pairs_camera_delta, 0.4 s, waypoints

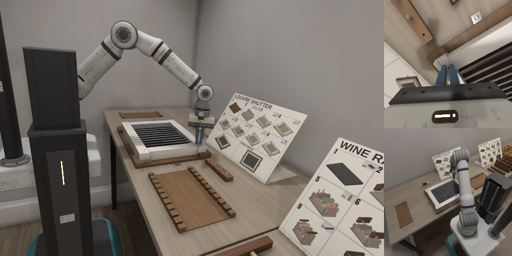R 31 59 1008, -10 94 33, -99 -10 -2, 8. Base. Camera 445, 9 -94 -32

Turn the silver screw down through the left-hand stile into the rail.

position x=+0 y=+0 z=+0 rotation rx=-4.0 ry=+35.4 rz=+12.6 grip=-3 | base forward=+0 left=+0 turn_left=+0.0
